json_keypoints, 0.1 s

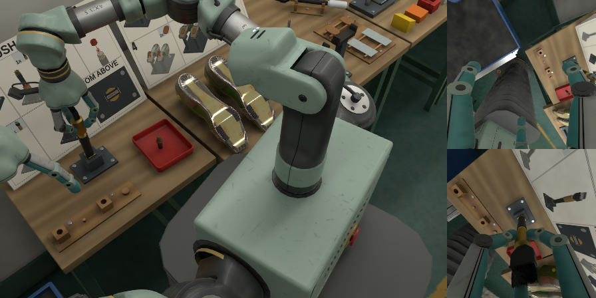R 556 -12 159, 1 0 -100, 30 -95 1, 21, tips 0 -16 147, 15 9 146, -18 10 147. L 386 219 308, -1 -1 -100, 97 -23 0, 142, tips 0 82 147, 71 -41 147, -71 -41 146. Base. Camera -93 349 895, 36 -51 -78, -83 -56 -1
{"right": {"points": [555.5, -11.5, 278.6, 550.2, 7.6, 158.5, 562.4, -31.3, 158.7], "thumb": [0.0, -16.3, 146.6], "index": [15.5, 9.0, 146.4], "middle": [-18.3, 10.3, 146.8]}, "left": {"points": [386.8, 219.6, 428.4, 465.1, 200.5, 308.1, 307.3, 237.3, 308.7], "thumb": [0.0, 81.8, 146.6], "index": [71.0, -40.9, 146.7], "middle": [-71.1, -40.8, 146.5]}, "base": [0.0, 0.0, 0.000]}

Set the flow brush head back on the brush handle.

{"right": {"points": [555.8, -12.3, 274.4, 552.8, -0.3, 154.3, 560.5, -25.0, 154.4], "thumb": [-1.0, -13.9, 145.7], "index": [9.4, 8.9, 144.5], "middle": [-8.1, 5.7, 142.7]}, "left": {"points": [386.7, 219.3, 428.4, 465.0, 200.5, 308.1, 307.1, 237.3, 308.8], "thumb": [0.0, 82.3, 146.3], "index": [70.9, -40.6, 146.1], "middle": [-70.9, -40.6, 146.4]}}
